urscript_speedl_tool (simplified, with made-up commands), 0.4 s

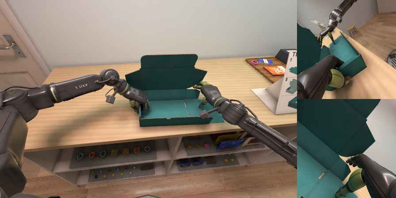R 258 479 481, -10 82 57, -19 -58 79, 94, tips 15 -8 124, 21 101 126, 4 101 126, -13 101 122, -28 101 104. L -41 502 400, 5 100 -4, -100 5 0, 5, tips 15 -37 124, 21 -57 126, 4 -57 125, -13 -57 121, -28 -56 109. Base. Head 12 46. Camera 1381, 0 72 69, 100 0 0

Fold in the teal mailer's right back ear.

right: speedl(in_tool([0.001, -0.011, 0.013, -0.02, 0.00, -0.01]), a=5)
right: rq_move(25)
right: set_thumb([0.001, 0.023, 0.004])
right: set_index([0.000, -0.004, 0.001])
right: set_middle([0.000, -0.007, 0.000])
right: set_ring([0.000, -0.003, 0.000])
right: set_little([0.001, -0.003, -0.002])
left: speedl(in_tool([0.001, 0.000, -0.001, 0.00, 0.00, 0.00]), a=5)
left: rq_move(255)
left: set_thumb([0.000, 0.000, 0.000])
left: set_index([0.000, 0.000, 0.000])
left: set_middle([0.000, 0.000, 0.000])
left: set_ring([0.000, 0.000, 0.000])
left: set_little([0.000, 0.000, 0.000])
set_base([0.000, 0.000, 0.000])
set_head([0.00, 0.00])
